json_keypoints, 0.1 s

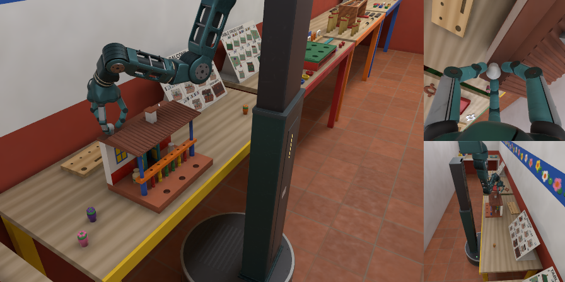R 328 331 238, 0 -1 -100, -100 4 0, 33, tips 0 -25 152, 21 12 152, -21 12 153. Base. Camera -396 1035 774, 39 -76 -53, -89 -46 0
{"arm": {"points": [327.5, 332.0, 358.3, 353.9, 330.0, 238.3, 301.4, 332.3, 238.3], "thumb": [0.0, -24.8, 152.1], "index": [21.3, 12.3, 152.3], "middle": [-21.1, 12.2, 152.5]}, "base": [0.0, 0.0, 0.000]}

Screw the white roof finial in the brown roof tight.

{"arm": {"points": [327.7, 331.5, 358.1, 353.2, 336.7, 238.1, 302.0, 325.6, 238.2], "thumb": [0.0, -25.3, 151.9], "index": [21.3, 12.6, 152.0], "middle": [-20.8, 12.5, 152.6]}, "base": [-0.1, 0.0, 0.000]}
